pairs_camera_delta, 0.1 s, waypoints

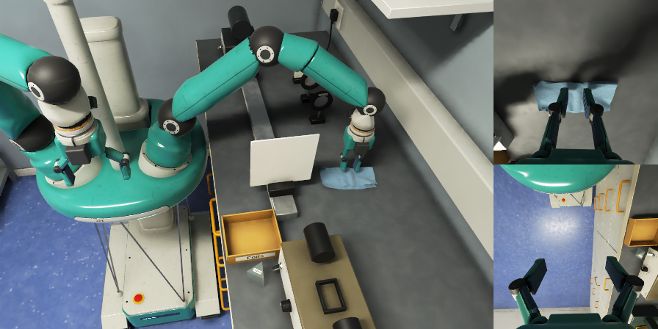R -293 28 721, -1 67 74, 99 -11 11, 96. L 305 1 1067, 0 67 74, 100 1 -1, 26. Camera 823, 1 -67 -74

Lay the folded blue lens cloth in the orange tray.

R: position x=+0 y=+0 z=+0 | L: position x=+0 y=+4 z=-9 rotation rx=-0.1 ry=-0.1 rz=+0.2 grip=+1
